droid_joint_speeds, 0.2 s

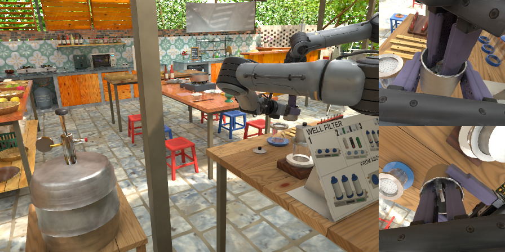R joints 113 8 -118 71 -74 30 102, 580 -78 1042, 0 0 -100, -76 65 0, 18. L joints 92 26 -122 83 16 27 -92, 581 -79 1032, 8 -96 -26, -100 -9 0, 60. Torso joints 411. Base. Camera -286 798 1354, 87 -38 -32, -41 -91 -3

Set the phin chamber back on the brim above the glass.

[0.00, 0.00, 0.00, 0.00, 0.00, 0.00, 0.00, 0.81, 0.00, 0.00, 0.00, 0.00, 0.00, 0.00, 0.00, 0.46, 0.000, 0.000, 0.000, 0.00]
